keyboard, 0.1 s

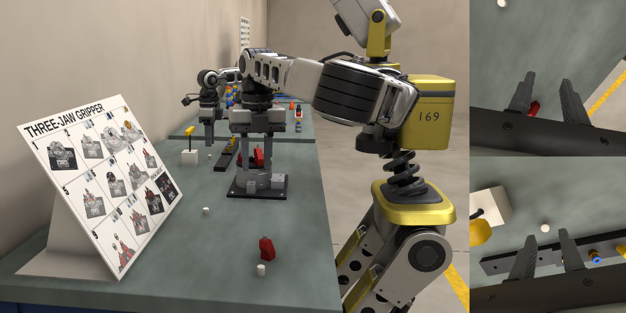R -86 336 1445, 0 100 0, 14 0 99, 30. L 44 257 891, 0 100 0, 99 0 12, 35. Base. Camera 1257, 0 26 97, 100 0 0

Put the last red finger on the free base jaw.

L> d2 f6 s20 e6
